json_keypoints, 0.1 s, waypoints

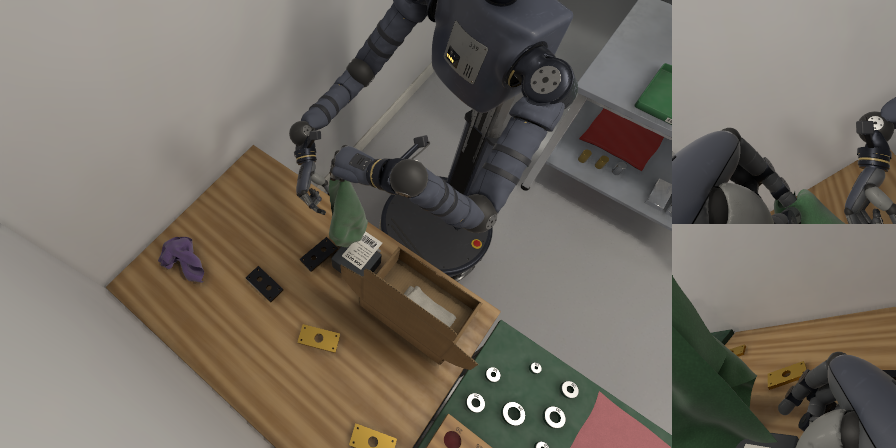R 575 28 240, -28 80 -53, 94 33 0, 22, tips 15 21 124, 15 72 125, 7 44 74, -10 41 66, -21 39 59. L 562 108 503, 14 -35 -93, -36 85 -38, 0, tips 15 -39 123, 17 -52 124, 7 -45 62, -10 -43 56, -22 -42 51. Base. Camera 847 604 1386, -20 -40 -89, -84 54 -5
{"right": {"points": [608.3, -67.4, 304.2, 555.3, 21.6, 240.2, 594.7, 35.3, 240.2], "thumb": [14.8, 21.4, 124.2], "index": [15.0, 72.3, 125.4], "middle": [6.7, 43.9, 74.4], "ring": [-9.6, 40.5, 66.5], "little": [-21.0, 39.2, 59.4]}, "left": {"points": [544.2, 149.3, 614.0, 558.0, 116.2, 499.1, 565.2, 99.1, 506.6], "thumb": [14.6, -39.3, 122.9], "index": [16.7, -52.3, 124.3], "middle": [6.6, -45.5, 62.4], "ring": [-10.5, -43.1, 56.3], "little": [-22.3, -41.6, 51.2]}, "base": [0.0, 0.0, 0.000]}

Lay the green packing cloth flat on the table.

{"right": {"points": [602.8, -49.8, 300.3, 549.9, 39.3, 236.2, 589.5, 53.0, 236.3], "thumb": [14.9, 21.1, 124.2], "index": [15.0, 71.9, 125.3], "middle": [6.6, 43.1, 73.6], "little": [-21.2, 39.2, 59.6]}, "left": {"points": [544.8, 149.6, 613.4, 558.4, 116.7, 498.4, 565.8, 99.7, 505.8], "thumb": [16.6, -52.5, 118.1], "index": [18.6, -40.6, 118.9], "middle": [6.5, -45.5, 62.3], "ring": [-10.7, -43.3, 56.1], "little": [-21.7, -42.2, 51.7]}}
